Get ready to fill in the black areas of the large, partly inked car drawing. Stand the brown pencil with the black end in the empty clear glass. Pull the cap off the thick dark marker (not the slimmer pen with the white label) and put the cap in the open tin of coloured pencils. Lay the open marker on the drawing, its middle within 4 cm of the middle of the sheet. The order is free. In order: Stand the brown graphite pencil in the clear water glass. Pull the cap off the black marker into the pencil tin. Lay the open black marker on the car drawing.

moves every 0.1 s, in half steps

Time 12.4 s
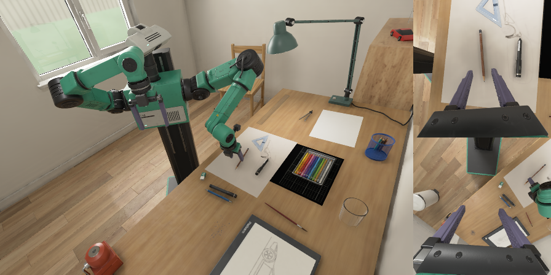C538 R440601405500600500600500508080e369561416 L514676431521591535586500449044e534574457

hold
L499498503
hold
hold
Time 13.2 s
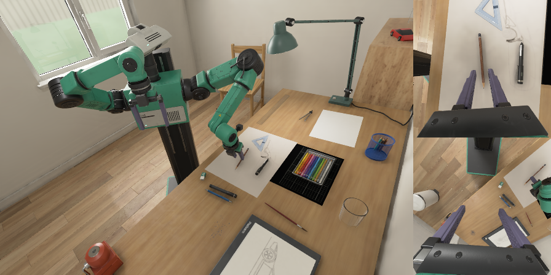C538 R440601405500600500600500508080e369561416 L517680435521591535586500448028e535574460

L507540512
L502538504
L500526500
L497514499
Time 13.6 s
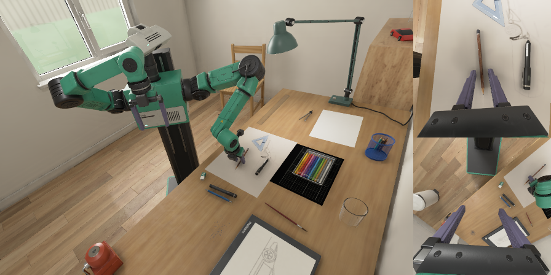C538 R440601405500600500600500508080e369561416 L518687435521591535586500448028e536579457

L497506499
hold
hold
hold
L498498501500500500490
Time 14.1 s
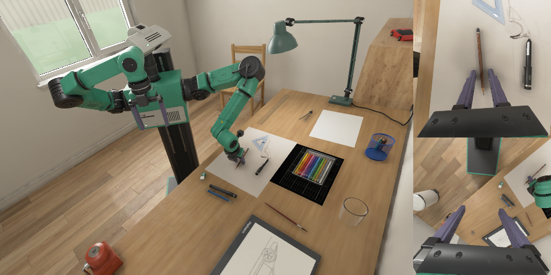C538 R440601405500600500600500508080e369561416 L518688435521591535586500448028e536580456

L498498501500500500490
L499498503500500500490
L499498503500500500491
L498498501500500500491
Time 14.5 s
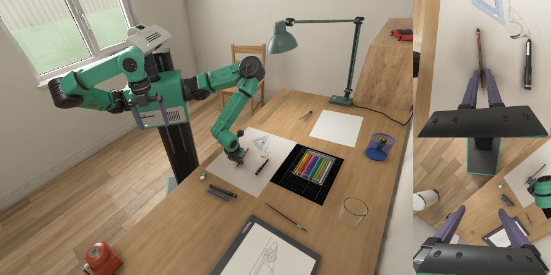C538 R440601405500600500600500508080e369561416 L518688435521591535586500448008e536580456

L498498501500500500492
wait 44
L498496501
L496484497
L494466494
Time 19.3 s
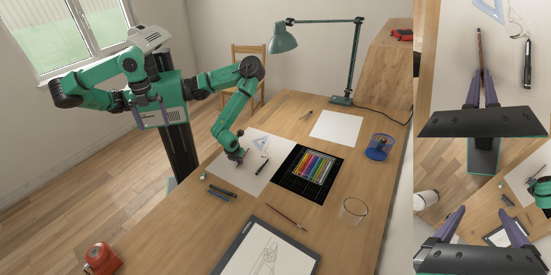C538 R440601405500600500600500508080e369561416 L517687435521591535586500448008e536579457

L489448488
L484438484
L487448489
L494468497
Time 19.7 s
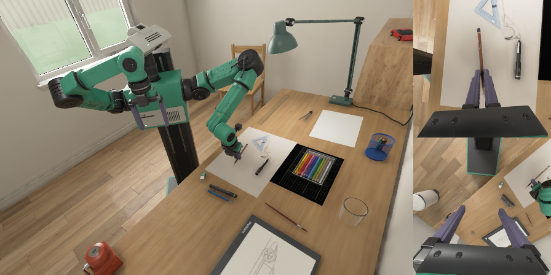C538 R440601405500600500600500508080e369561416 L515676432521592534586500448008e535575460

L498486501
hold
hold
hold
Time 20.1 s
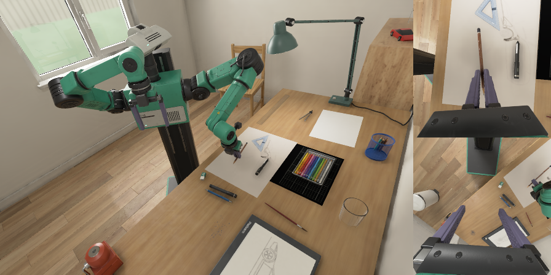C538 R440601405500600500600500508080e369561416 L515674431521591535586500448008e535574460

L511494494495496496500
L525488484491494491500e495484507
L550480471482488484500e491474516
L573472458472484479500e488468525
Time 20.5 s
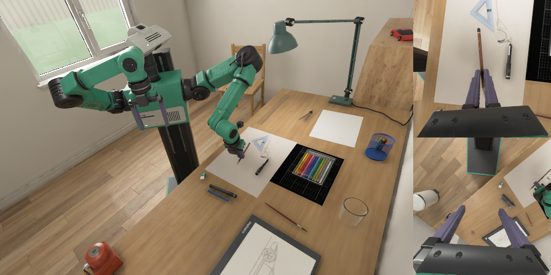C538 R440601405500600500600500508080e369562416 L521672428525592530588491453008e534571462

L588466448466480475500
L593462440461478474500
L593462433459478475500
L591460432455478476500
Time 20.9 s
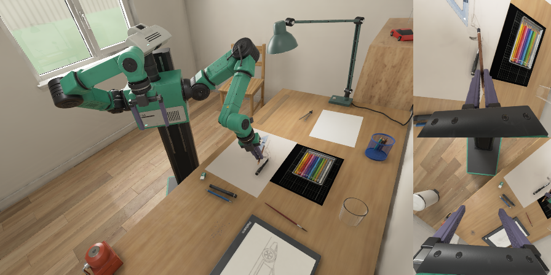C538 R440601405500600500600500508080e369561416 L541665415538592509590466473008e532565468

L588458432455478479500
L587458430453478480500
L586458428450480484500
L583458427448480485500e510514510
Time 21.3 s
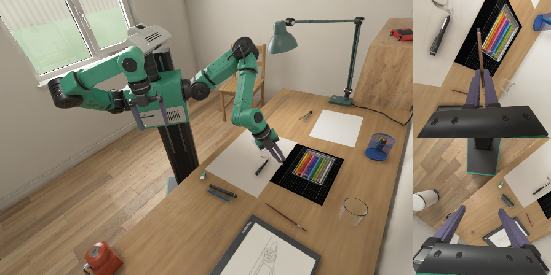C538 R440601405500600500600500508080e369561416 L560656400550585486586450503008e532566472

L582460428448480487500
L579460427445482491500
L573458424443484492500
L570458423443486495500
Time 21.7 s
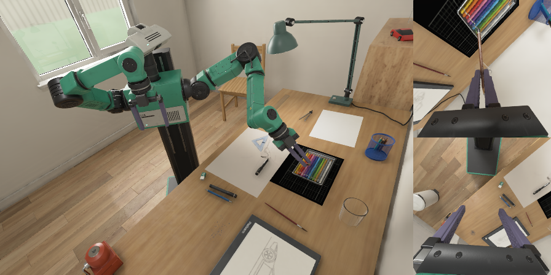C538 R440601405500600500600500508080e369561416 L577648384559572463580452535008e536574473

L569456422439488497500
L567456423438490499500
L563456423437492502500
L561454424438494504500
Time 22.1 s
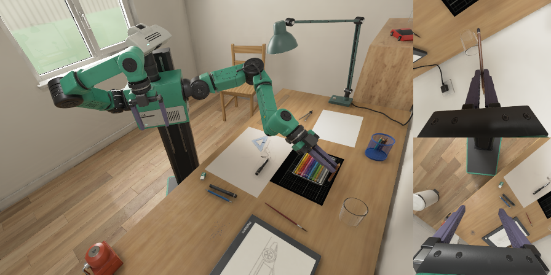C538 R440601405500600500600500508080e369561416 L592639367563551441577473558008e541591473

L553456430444496505500
L542462443453498505500
L527474462467500502500
L514484479480500502500
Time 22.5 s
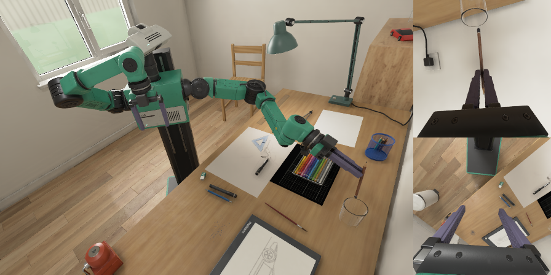C538 R440601405500600500600500508080e369561416 L601632355562532429576497565008e540611467

L504490491
hold
hold
L496500502499500498500
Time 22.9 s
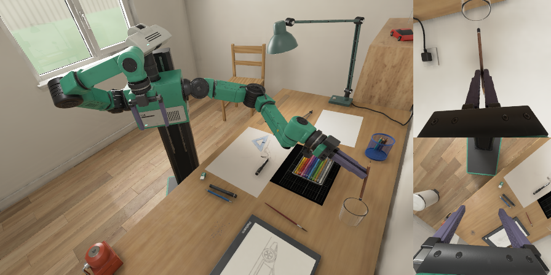C538 R440601405500600500600500508080e369561416 L602631353562530427576500565008e539614466

hold
hold
hold
L497496504
L497500504
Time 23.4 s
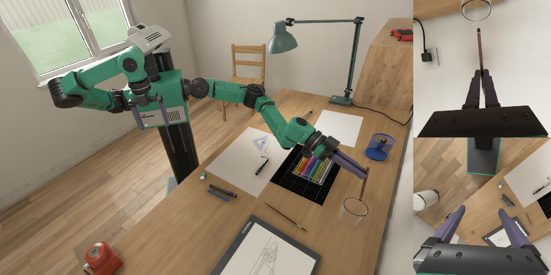C538 R440601405500600500600500508080e369561416 L602632353562529427576499565008e539614466

L497508499
L497522499
L497538499
L497554499
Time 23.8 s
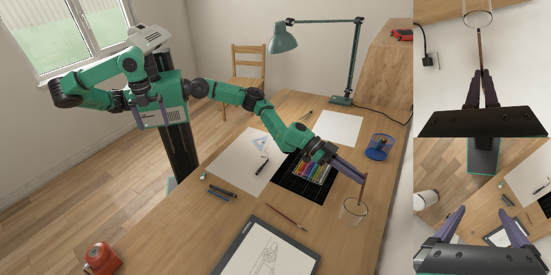C538 R440601405500600500600500508080e369561416 L602638352562529427576499565008e538618465

L496562502
L496566502498500501500
L498564501
L498556501
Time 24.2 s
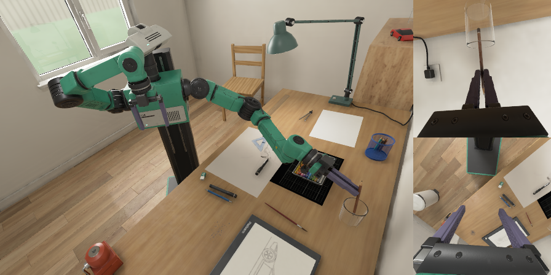C538 R440601405500600500600500508080e369561416 L602653352562529427576500565008e533628462

L499542503
L497524504
L497508504
hold
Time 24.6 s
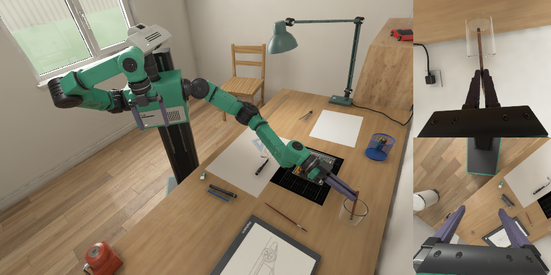C538 R440601405500600500600500508080e369561416 L602658352562529427576500565008e530632460

hold
L496496502500500500536
hold
hold
L499496503
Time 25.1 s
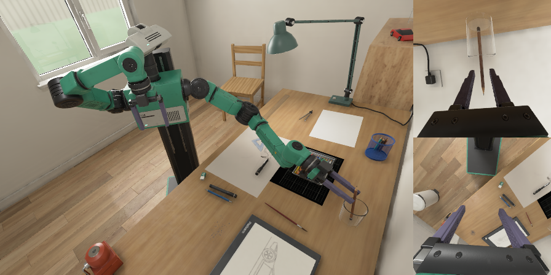C538 R440601405500600500600500508080e369561416 L602658352562529427576500565044e530632460

hold
hold
hold
hold
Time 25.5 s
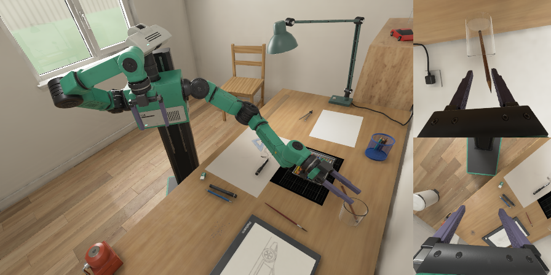C538 R440601405500600500600500508080e369561416 L602658352562529427576500565044e530632460

hold
hold
L496496502
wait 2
L497496504
hold
L497494504
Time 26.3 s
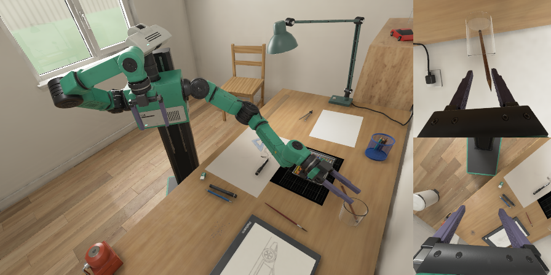C538 R440601405500600500600500508080e369561416 L602657352562529427576500565044e530632460

L493486508
L487470514
L478444526
L465428537501498502500
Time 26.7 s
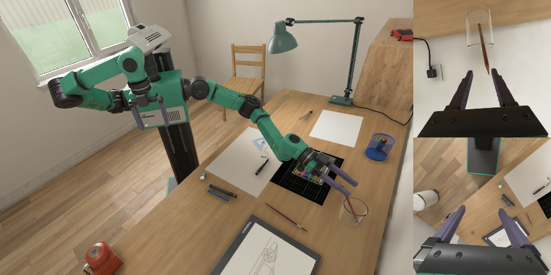C538 R440601405500600500600500508080e369561416 L599649356562529427576500565044e534627466

L444432535507498510500
L420450525515498519500e531408536
L398482512522498529500e518424508
L381510503530498538500
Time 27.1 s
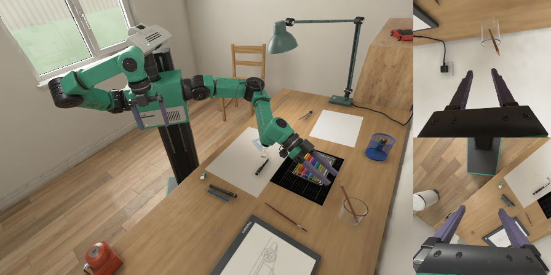C538 R440601405500600500600500508080e369561416 L581642360557547433575505566044e540610475

L377524503534496541500e509388461
L377532512535492543500
L377536521534492541500
L377536526535492540500
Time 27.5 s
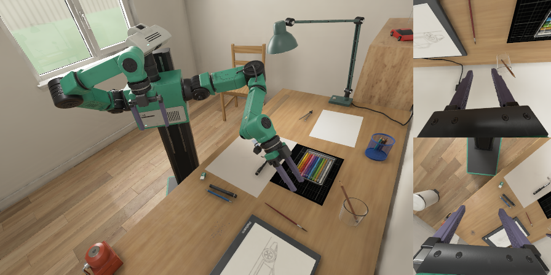C538 R440601405500600500600500508080e369561416 L555649363542576450569509572044e540589466

L382540530534492538500
L387542534533492536500
L392544540533490535500
L395546546532490533500
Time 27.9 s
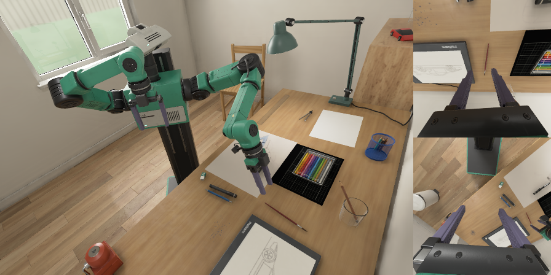C538 R440601405500600500600500508080e369561416 L532659370523594473562507578044e535578456

L393550551530492534500
L393552554529492532500
L403552555529492528500
L413550554524492523500
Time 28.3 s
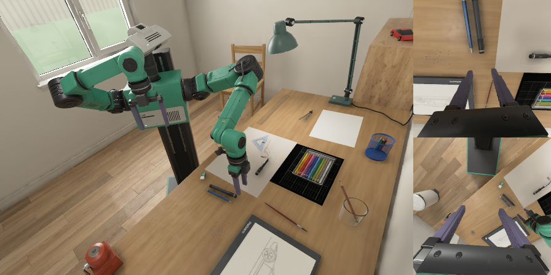C538 R440601405500600500600500508080e369561416 L511671382504600495556502583044e532576448

L434540543518494517500
L457526530512496514500
L479512516
L492502507502498504500
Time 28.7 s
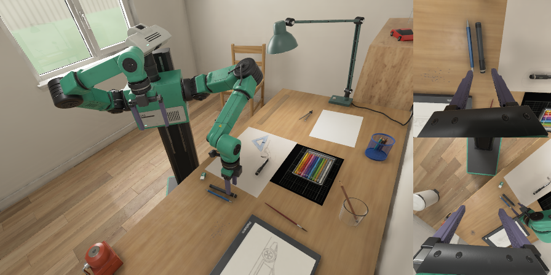C538 R440601405500600500600500508080e369561416 L503676387496600502554500584044e531578445

hold
hold
hold
hold
L500498500
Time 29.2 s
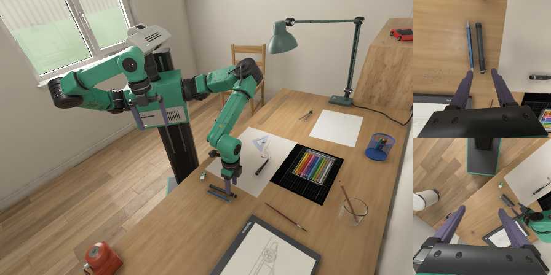C538 R440601405500600500600500508080e369561416 L503676387496600503554500584044e531578444

hold
hold
hold
L500506504500500500486
L502514508
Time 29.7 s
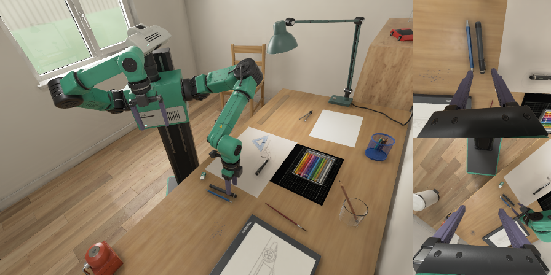C538 R440601405500600500600500508080e369561416 L503677387496600503554500584044e531578444

L501526506
L500536504
L499540503499502498500
L499540503
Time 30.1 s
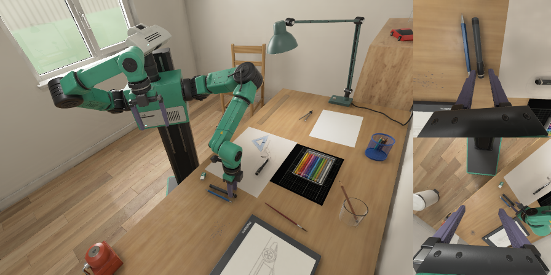C538 R440601405500600500600500508080e369561416 L504685388496600503554500584030e530580442

L498528501
L498514501
L498504501
hold
